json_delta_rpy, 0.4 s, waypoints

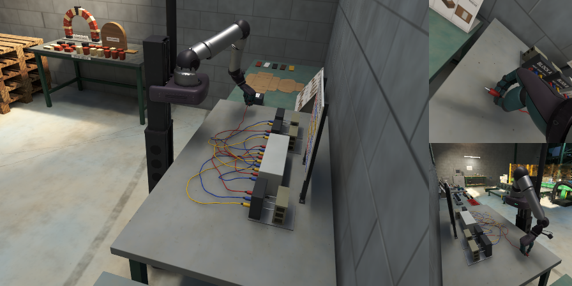R 380 423 55, 0 0 -100, 96 -28 0, 8, tips 15 34 124, 24 58 125, 7 55 125, -10 40 58, -21 40 53. Base. Camera 359 -1482 855, -9 86 -51, 99 13 5

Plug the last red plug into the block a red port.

{"arm": {"position": {"x": 13.6, "y": -51.2, "z": 21.5}, "rotation": {"roll": 0.1, "pitch": 0.1, "yaw": -29.3}, "grip": 0.00, "thumb": {"thumb_x": 1.8, "thumb_y": 17.4, "thumb_z": -6.9}, "index": {"index_x": -1.3, "index_y": -9.2, "index_z": -3.2}, "middle": {"middle_x": -1.2, "middle_y": -8.7, "middle_z": -4.1}, "ring": {"ring_x": -0.2, "ring_y": 1.0, "ring_z": -1.4}, "little": {"little_x": 0.2, "little_y": 0.7, "little_z": -1.4}}, "base": {"forward": 0.0, "left": -0.2, "turn_left": 0.0}}
